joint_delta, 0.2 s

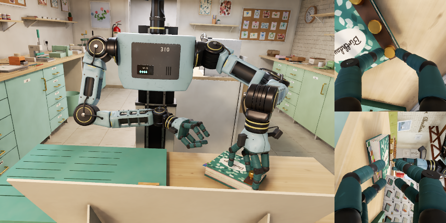R joints 19 15 -91 111 -56 -48 75, 303 188 69, 68 73 -12, 7 10 99, 14, tips 19 -15 131, 19 15 131, -19 15 131, -19 -15 131. L joints 57 51 -56 93 -110 97 53, 504 288 70, 0 0 -100, 95 33 0, 16, tips 19 15 131, 19 -17 132, -19 -56 131, -19 56 131. Torso joints 684. Base. Camera 1062 40 441, -94 2 -33, 0 100 4

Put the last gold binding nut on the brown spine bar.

R500500500500500500500499t500501500i500500500m500499500r500500500 L497500499499498496500485t500497499i500506498m500500500r500500500 B500500500
